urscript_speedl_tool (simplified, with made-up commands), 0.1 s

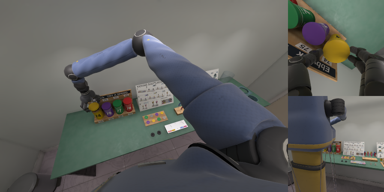R -440 680 492, -11 99 7, -61 -1 -79, 77, tips 0 -50 176, 15 50 178, -15 49 178. Base. Camera 929, 0 75 66, 100 0 0

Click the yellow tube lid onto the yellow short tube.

speedl(in_tool([-0.036, -0.007, 0.051, 0.00, 0.00, 0.00]), a=5)
rq_move(151)
set_thumb([0.000, 0.000, 0.000])
set_index([0.000, 0.000, 0.000])
set_middle([0.000, 0.000, 0.000])
set_base([0.000, 0.000, 0.00])
